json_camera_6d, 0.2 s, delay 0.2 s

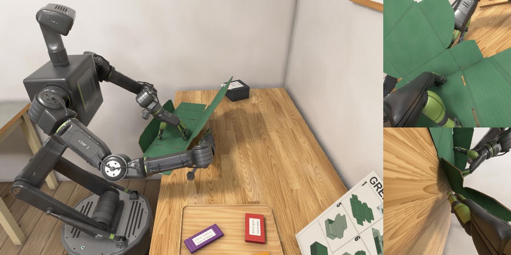R 115 98 1126, 71 22 67, -51 -50 70, 28, tips 55 104 74, 27 143 97, 4 150 106, -18 142 101, -40 123 85. L -90 46 1265, 4 84 55, -100 0 7, 96, tips 15 12 123, 21 -106 124, 4 -106 126, -13 -107 122, -28 -104 102. Base. Camera 1543, -5 -84 -55
{"right": {"position": [0.115, 0.098, 1.126], "rotation": [-0.489, 0.838, 0.243, -0.506, -0.499, 0.703], "gripper": 0.028, "thumb": [0.055, 0.104, 0.074], "index": [0.027, 0.143, 0.097], "middle": [0.004, 0.150, 0.106], "ring": [-0.018, 0.142, 0.101], "little": [-0.040, 0.123, 0.085]}, "left": {"position": [-0.090, 0.046, 1.265], "rotation": [-0.057, 0.549, -0.834, -0.997, 0.005, 0.071], "gripper": 0.096, "thumb": [0.015, 0.012, 0.123], "index": [0.021, -0.106, 0.124], "middle": [0.004, -0.106, 0.126], "ring": [-0.013, -0.107, 0.122], "little": [-0.028, -0.104, 0.102]}, "base": [0.000, 0.000, 0.000]}

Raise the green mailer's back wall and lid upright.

{"right": {"position": [0.116, 0.098, 1.126], "rotation": [-0.489, 0.838, 0.243, -0.506, -0.499, 0.703], "gripper": 0.028, "thumb": [0.055, 0.104, 0.074], "index": [0.027, 0.144, 0.096], "middle": [0.004, 0.153, 0.102], "ring": [-0.018, 0.145, 0.097], "little": [-0.040, 0.123, 0.085]}, "left": {"position": [-0.091, 0.047, 1.257], "rotation": [-0.082, 0.550, -0.831, -0.996, -0.018, 0.086], "gripper": 0.096, "thumb": [0.015, 0.012, 0.123], "index": [0.021, -0.106, 0.124], "middle": [0.004, -0.109, 0.126], "ring": [-0.013, -0.107, 0.122], "little": [-0.028, -0.104, 0.102]}, "base": [0.000, 0.000, 0.000]}
